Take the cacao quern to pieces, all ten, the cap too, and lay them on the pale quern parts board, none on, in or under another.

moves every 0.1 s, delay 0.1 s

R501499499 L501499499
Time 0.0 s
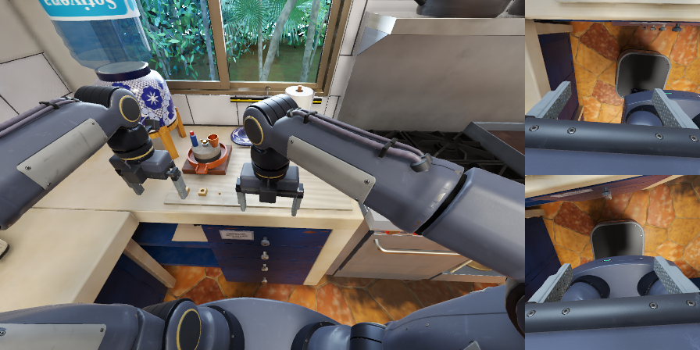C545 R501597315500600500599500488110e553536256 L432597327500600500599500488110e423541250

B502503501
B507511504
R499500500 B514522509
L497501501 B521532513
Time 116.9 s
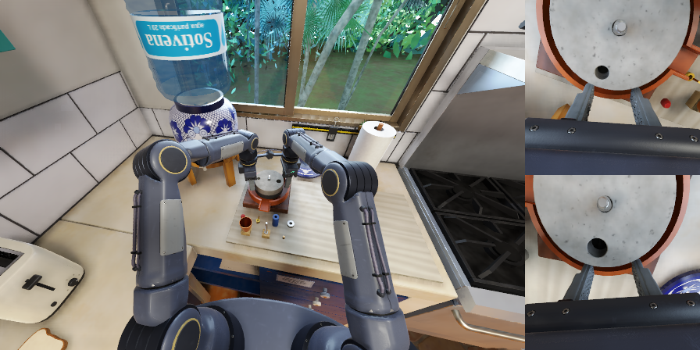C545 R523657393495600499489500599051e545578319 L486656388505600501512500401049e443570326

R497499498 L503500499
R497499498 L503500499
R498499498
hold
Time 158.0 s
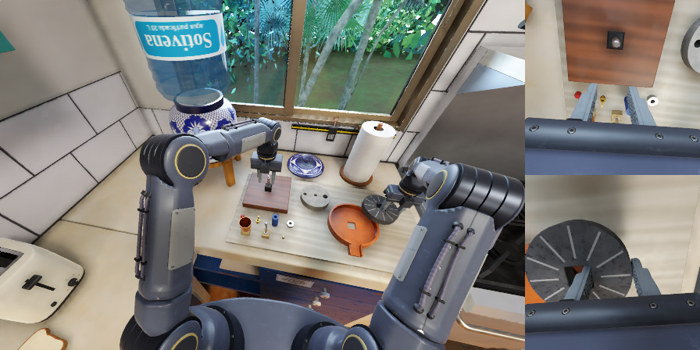C545 R627661357500600500598500479049e585565300 L501639377500600500598500481040e457558314

R521496507
R521496508
R521497508
R519500506
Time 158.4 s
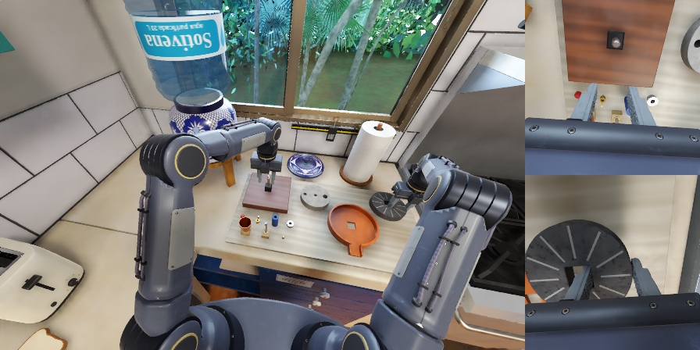C545 R638661361500600500598500479049e591574303 L501639377500600500598500481040e457558314

R516504504
R509509502
R503513500
R499513499
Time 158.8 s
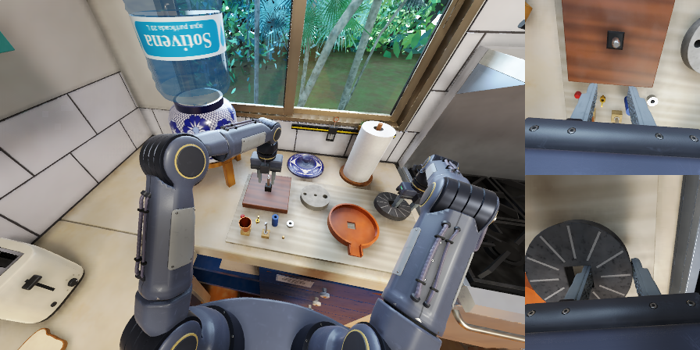C545 R643666362500600500598500479049e594581306 L501639377500600500598500481040e457558314

R499510498
R499506498
R498503499
hold
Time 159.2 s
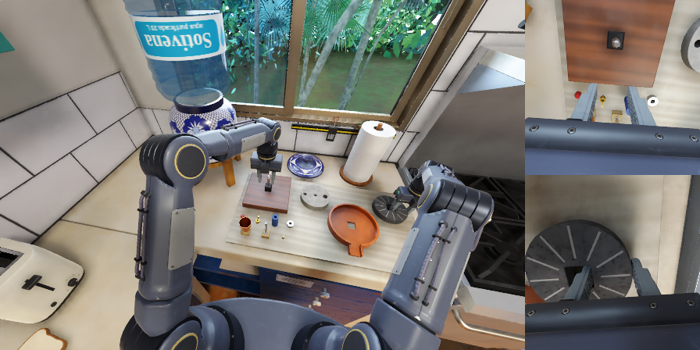C545 R643671362500600500598500479049e595583306 L501639377500600500598500481040e457558314

R498497499
hold
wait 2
R498498499
R498499499
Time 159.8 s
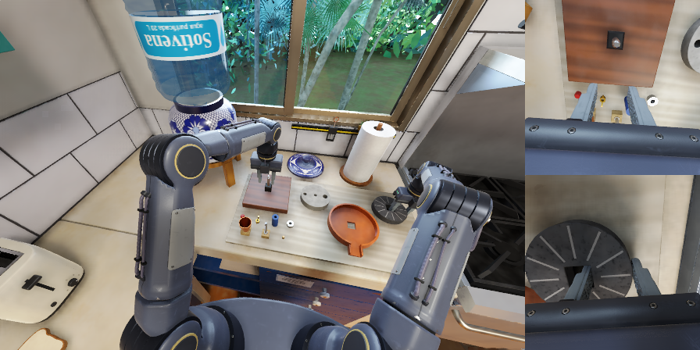C545 R643671362500600500598500479049e595583306 L501639377500600500598500481040e457558314

R499500499
R499499499
R498499499
R498500499
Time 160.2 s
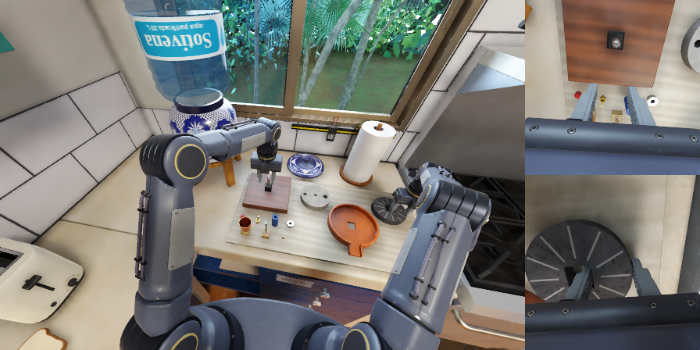C545 R643673362500600500598500479049e595583307 L501639377500600500598500481040e457558314

R498500499
R498501499
R498502499500500501500
R499497499
hold
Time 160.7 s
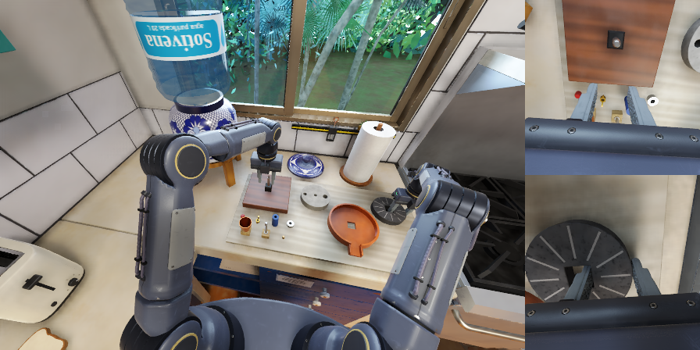C545 R643673363500600500598500479049e596584307 L501639377500600500598500481040e458558315

hold
hold
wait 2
R498499499500500500514
R497500499500500500512
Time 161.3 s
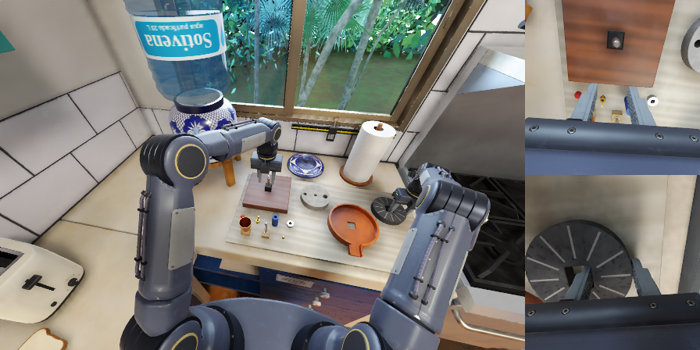C545 R643673363500600500598500479049e595584307 L501639377500600500598500481040e457558314

hold
hold
R498500499
hold
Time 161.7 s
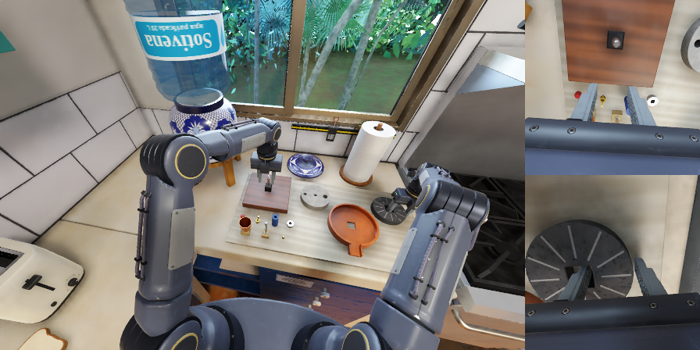C545 R643673363500600500598500479061e595584307 L501639377500600500598500481040e458558315

hold
R499492499
R500483499
R501474500
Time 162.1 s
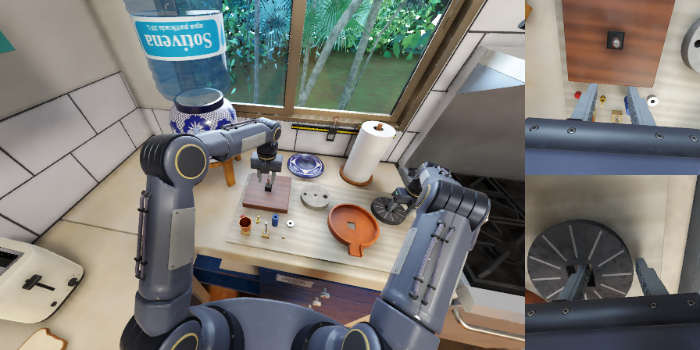C545 R643670363500600500598500479061e595583307 L501639377500600500598500481040e458558315

R501468499
R500466496
R500464492500501500503
R499468484
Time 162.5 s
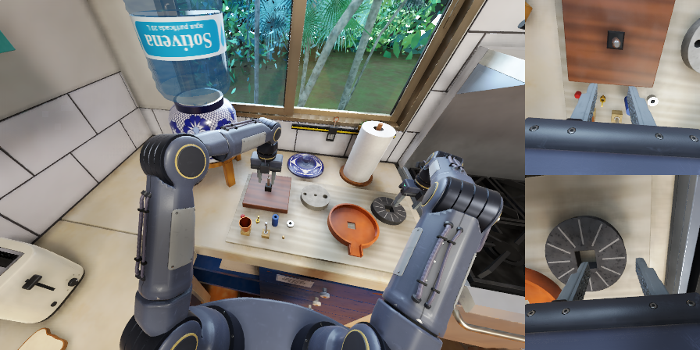C545 R644657361500600500598500479061e594577303 L501639377500600500598500481040e458558315

R498473476500501500506
R500477471
R502477469500501500503
R502477466
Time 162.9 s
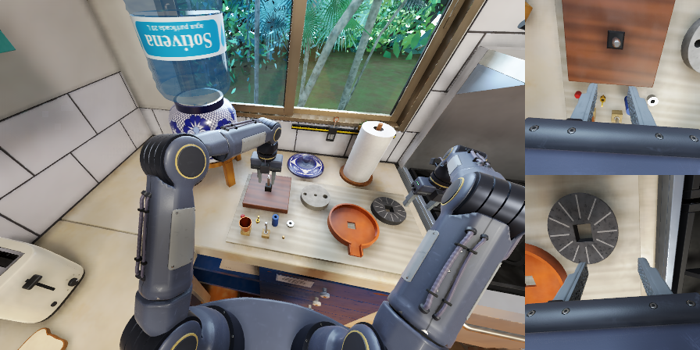C545 R644647352500600501597500478070e593568297 L501639377500600500598500481040e458558315

R501478466499501500503
R501477464499502500500
R501477465500502500504
R501478466
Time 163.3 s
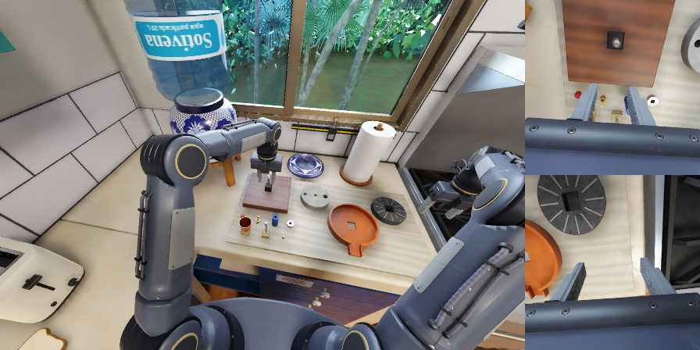C545 R645637336500600500597500475077e590556283 L501639377500600500598500481040e458558315

R501479467
R500482470499501501500
R499485473499501501503
R499488480500501500500
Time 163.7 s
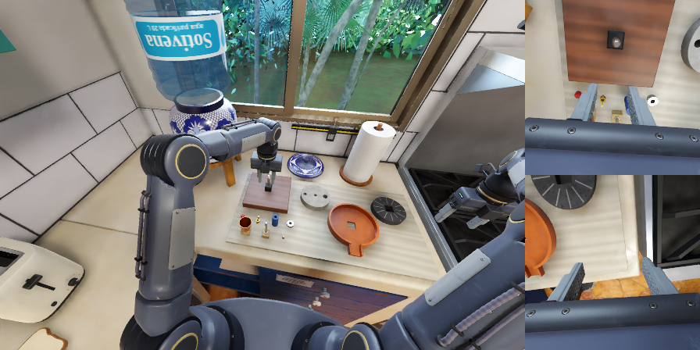C545 R646629323500600500597500474080e588550273 L501639377500600500598500481040e458558315

R499491487
R499494493
hold
hold
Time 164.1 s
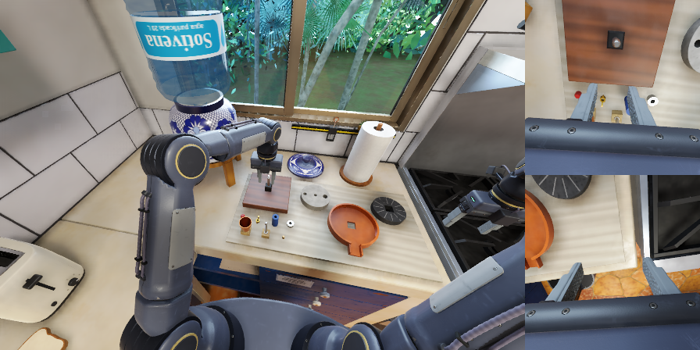C545 R646627320500600500596500474080e587548270 L501639377500600500598500481040e458558315

hold
L500499505
L501499512500500500496
R499499499 L503500521
L504501527500500500492
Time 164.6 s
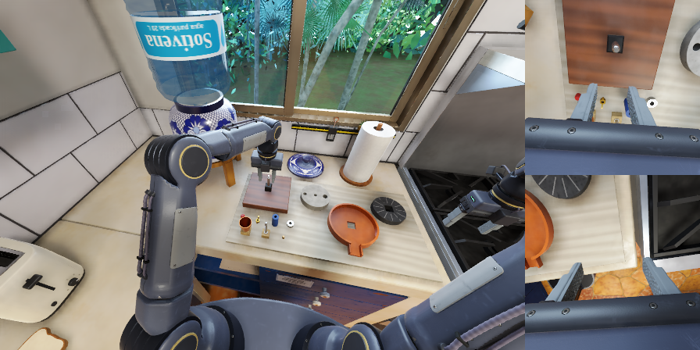C545 R646627320500600500596500474080e588548271 L502638380500600500598500481040e459560317

L504506524
L502514518500500500489
L500523509
L499530503
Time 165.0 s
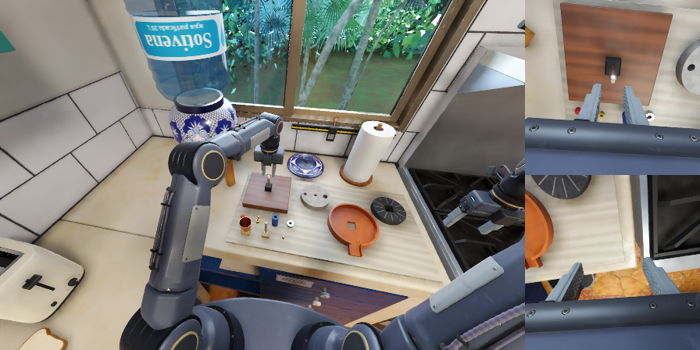C545 R646627320500600500596500474080e587548270 L504643390500600499598500481029e464570325

L499525500
L499516499
L499506499
hold
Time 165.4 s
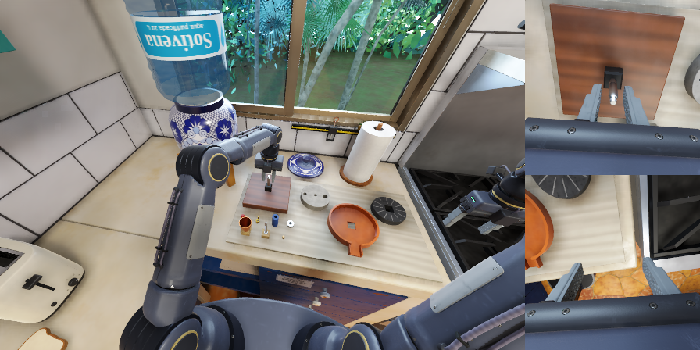C545 R646627320500600500596500474080e587548270 L504652391500600499598500481029e465572326

L499499499
hold
L499499499501500500471
L499499500
L500499501
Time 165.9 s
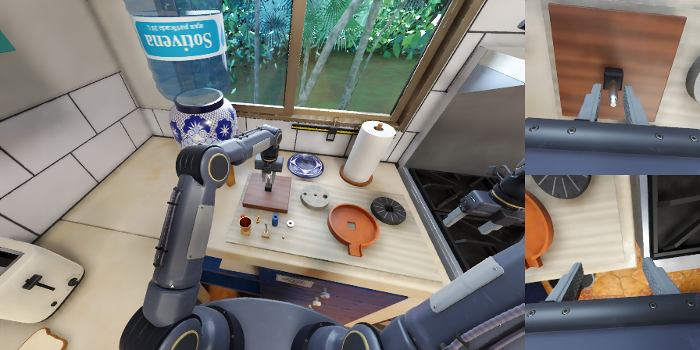C545 R646627320500600500596500474080e587548270 L504652391500600500598500481029e465572326

hold
hold
hold
hold
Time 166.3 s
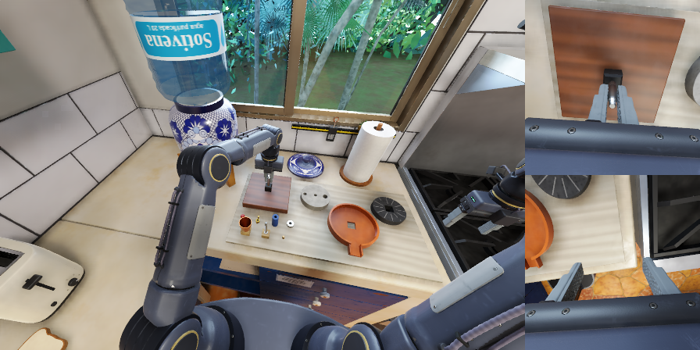C545 R646627320500600500596500474080e587548270 L504652391500600500598500481012e465572326

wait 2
L499498499
L499497499
L498495499
L498494500
L498493500
L498492500
L499491499
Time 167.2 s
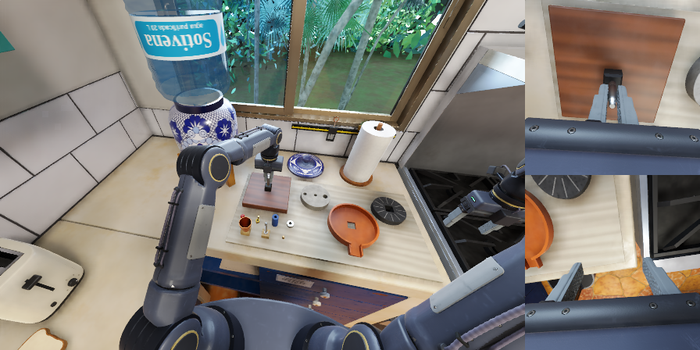C545 R646627319500600500596500474080e587548270 L504652391500600500598500481012e465572326

L500491499500500499500
L500491499
hold
hold
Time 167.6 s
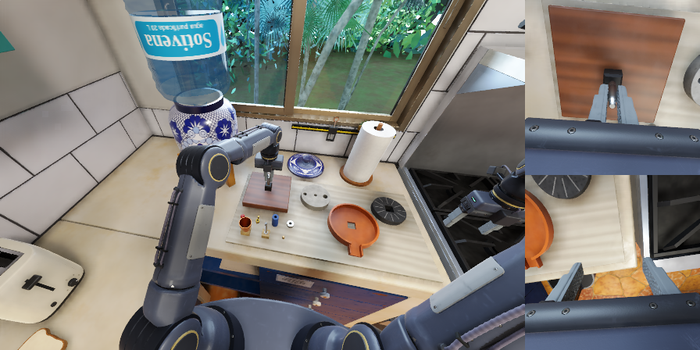C545 R646627319500600500596500474080e587548270 L504651391500600500598500481012e465572326

L499489499
hold
hold
hold
